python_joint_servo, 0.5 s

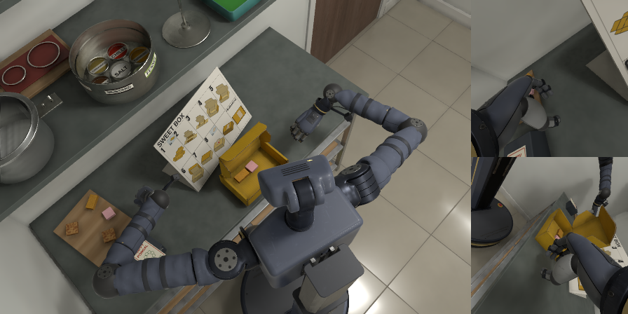R joints 37 70 -46 102 116 -72 -97, 432 -289 922, 19 16 -97, -34 94 9, 27, tips 15 26 124, 21 68 125, 4 68 125, -13 68 121, -27 70 109. L joints 101 73 -122 123 41 -66 91, 481 355 933, -1 0 -100, -90 -43 1, 47, tips 15 -16 125, 24 -77 125, 6 -77 125, -10 -40 66, -21 -39 60. Torso joints 725. Base. Camera -224 241 2392, 43 -15 -89, -48 -87 -9
right.servo_j([0.644, 1.223, -0.807, 1.776, 2.018, -1.261, -1.690])
right.gripper.move(0.027)
right.move_thumb(0.015, 0.026, 0.124)
right.move_index(0.021, 0.068, 0.125)
right.move_middle(0.004, 0.068, 0.125)
right.move_ring(-0.013, 0.068, 0.121)
right.move_little(-0.027, 0.070, 0.109)
left.servo_j([1.766, 1.277, -2.132, 2.148, 0.722, -1.152, 1.593])
left.gripper.move(0.047)
left.move_thumb(0.015, -0.016, 0.125)
left.move_index(0.024, -0.077, 0.125)
left.move_middle(0.006, -0.077, 0.125)
left.move_ring(-0.010, -0.040, 0.066)
left.move_little(-0.021, -0.039, 0.060)
torso.move(0.725)
base.move(0.000, 0.000, 0.000)

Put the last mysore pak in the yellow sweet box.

right.servo_j([0.643, 1.222, -0.808, 1.775, 2.017, -1.260, -1.691])
right.move_thumb(0.015, 0.025, 0.124)
left.servo_j([1.726, 1.210, -2.107, 1.736, 0.857, -1.002, 1.476])
left.move_thumb(0.015, -0.015, 0.125)
